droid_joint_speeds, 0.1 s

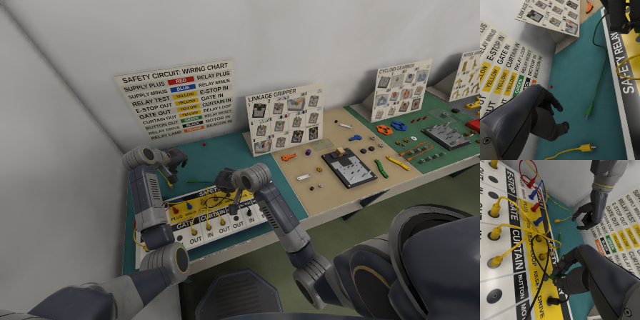R joints -6 8 -16 103 13 -73 -35, 447 -32 92, 17 -12 -98, 59 81 0, 2, tips 15 39 124, 24 52 125, 7 59 126, -10 43 56, -22 42 51. L joints -20 30 30 81 10 -76 -63, 583 157 103, 18 17 -97, -68 74 1, 13, tips 15 -27 124, 15 -66 125, 6 -44 74, -10 -40 66, -21 -39 60. Torso joints 703. Base. Head -11 52. Camera 108 -14 708, 61 -12 -78, -19 -98 0

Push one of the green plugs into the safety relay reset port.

[-0.02, -0.06, -0.01, 0.03, -0.08, 0.07, 0.05, 1.00, 0.000, 0.000, 0.000, 0.002, 0.013, 0.002, 0.000, 0.000, 0.000, 0.000, 0.000, 0.000, 0.000, 0.000, 0.000, 0.00, 0.00, 0.00, 0.00, 0.00, 0.00, 0.00, 0.87, 0.000, 0.000, 0.000, 0.000, 0.000, 0.000, 0.000, 0.000, 0.000, 0.000, 0.000, 0.000, 0.000, 0.000, 0.000, 0.000, 0.000, 0.000, 0.00, 0.00, 0.00]
